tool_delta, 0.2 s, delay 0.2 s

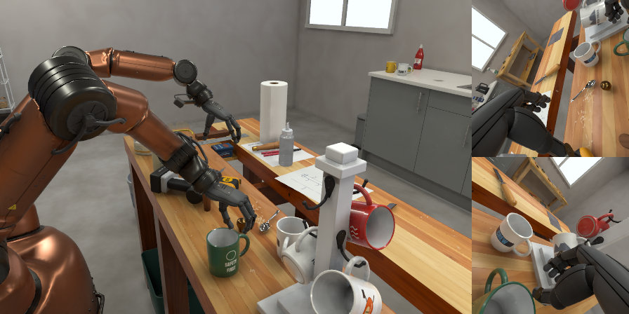R 3 463 695, 17 98 -6, 94 -18 -30, 27, tips 12 19 104, 17 59 105, 3 59 105, -11 59 102. L -50 365 1006, 0 100 0, -97 0 26, 81, tips 13 10 103, 18 -89 104, 3 -89 105, -11 -90 102. Camera 597, 0 39 92, 100 1 0

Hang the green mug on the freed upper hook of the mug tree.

R501497509501499504501t500500500i500500500m500500500r500500500 L500500500
